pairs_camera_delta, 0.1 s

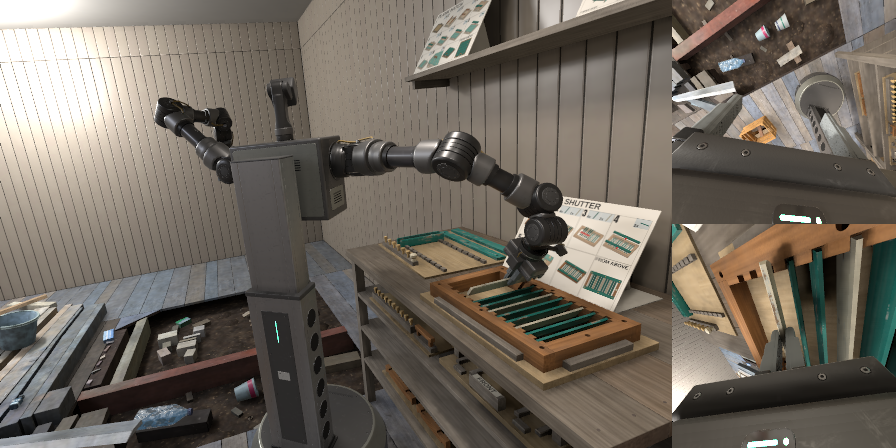R 503 159 1094, -9 68 73, 30 72 -63, 7. L -508 -221 1818, 11 97 24, 92 0 -39, 110. Base. Camera 560, -11 -97 -24

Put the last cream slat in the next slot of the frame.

R: position x=-2 y=+10 z=+10 rotation rx=-0.1 ry=+0.0 rz=+0.0 grip=-7 | L: position x=+0 y=+0 z=+0 | base forward=+0 left=+0 turn_left=+0.0
